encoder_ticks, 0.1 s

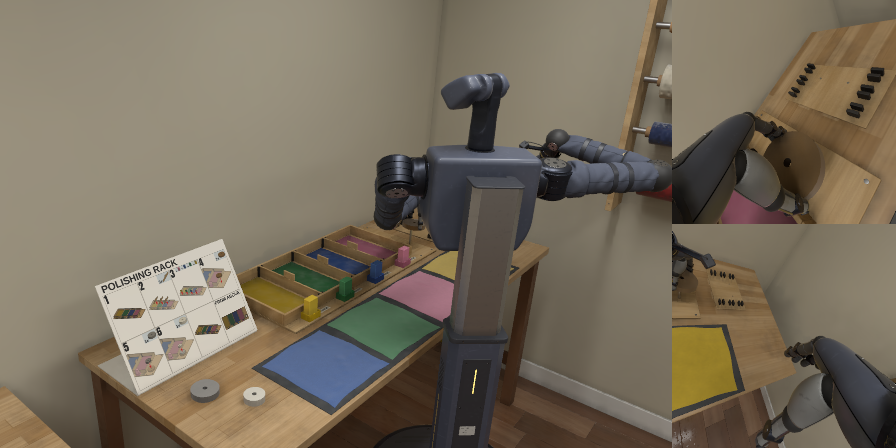R joints 100 88 -88 137 -109 74 -129, 420 -321 358, 0 0 -100, 100 0 0, 96, tips 15 -12 123, 21 106 124, 4 106 125, -13 107 122, -28 104 102. L joints 46 -2 -42 62 -3 -78 58, 671 34 116, 1 0 -100, -95 -33 0, 85, tips 15 3 125, 24 -98 127, 6 -95 126, -10 -43 56, -22 -42 50. Torso joints 801. Base. Camera -1539 505 1009, 92 -7 -38, -6 -100 4
3187,3051,1051,3602,809,2890,581,96,15,-12,123,21,106,124,4,106,125,-13,107,122,-28,104,102,2572,2023,1565,2749,2014,1158,2711,85,15,3,125,24,-98,127,6,-95,126,-10,-43,56,-22,-42,50,801,0,0,2048

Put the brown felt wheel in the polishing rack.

3187,3050,1051,3603,808,2892,583,96,15,-12,123,21,106,124,4,106,125,-13,107,122,-28,104,102,2569,2029,1569,2751,2016,1164,2707,70,15,-21,126,23,-92,128,6,-82,125,-10,-43,56,-22,-42,50,801,0,0,2048
